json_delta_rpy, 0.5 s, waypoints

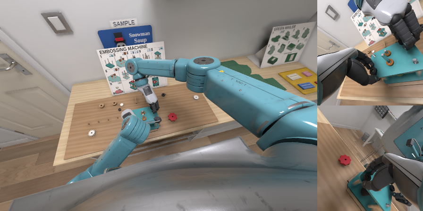R 412 -58 134, -5 -1 -100, -97 -25 5, 31, tips 15 24 124, 24 70 125, 6 70 125. L 343 55 134, 5 1 -100, -91 -41 -5, 32, tips 15 -23 124, 24 -70 126, 6 -70 125. Base. Camera 112 -17 624, 52 -13 -85, -24 -97 0

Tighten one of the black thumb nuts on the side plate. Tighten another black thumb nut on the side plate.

{"right": {"position": {"x": 0.0, "y": -0.3, "z": -0.1}, "rotation": {"roll": -0.1, "pitch": -0.1, "yaw": -0.8}, "grip": 0.21, "thumb": {"thumb_x": 0.1, "thumb_y": 6.2, "thumb_z": 0.0}, "index": {"index_x": 0.0, "index_y": -4.5, "index_z": 0.0}, "middle": {"middle_x": 0.8, "middle_y": -7.5, "middle_z": 0.0}}, "left": {"position": {"x": -0.4, "y": -0.5, "z": -0.1}, "rotation": {"roll": 0.2, "pitch": 0.0, "yaw": -0.6}, "grip": 0.18, "thumb": {"thumb_x": 0.1, "thumb_y": -7.9, "thumb_z": 0.0}, "index": {"index_x": 0.0, "index_y": 8.2, "index_z": 0.1}, "middle": {"middle_x": 0.0, "middle_y": 7.5, "middle_z": 0.1}}}
